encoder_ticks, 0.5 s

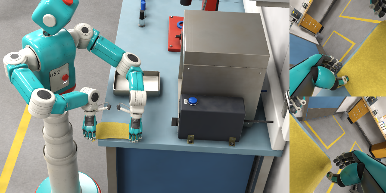R joints 92 14 -109 107 -117 90 -37, 319 -13 896, -10 17 -98, 70 -69 -19, 22, tips 10 15 82, 14 47 83, 3 47 83, -8 47 80, -18 49 72. L joints 66 30 -63 74 70 -68 -8, 422 91 897, -17 10 -98, -69 69 19, 23, tips 10 -15 82, 14 -47 83, 3 -47 83, -8 -47 80, -19 -49 72. Torso joints 381. Camera 1360 -719 2215, -55 51 -67, 67 75 2
3092,2210,802,3260,713,3077,1630,22,10,15,82,14,47,83,3,47,83,-8,47,80,-18,49,72,2798,2391,1330,2886,2842,1272,1959,23,10,-15,82,14,-47,83,3,-47,83,-8,-47,80,-19,-49,72,381

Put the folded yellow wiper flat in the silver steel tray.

3091,2206,803,3256,714,3076,1630,22,10,15,82,14,47,83,3,47,83,-8,46,80,-18,49,72,2797,2394,1330,2889,2842,1271,1958,23,10,-15,82,14,-47,83,3,-47,83,-8,-47,80,-19,-49,72,381
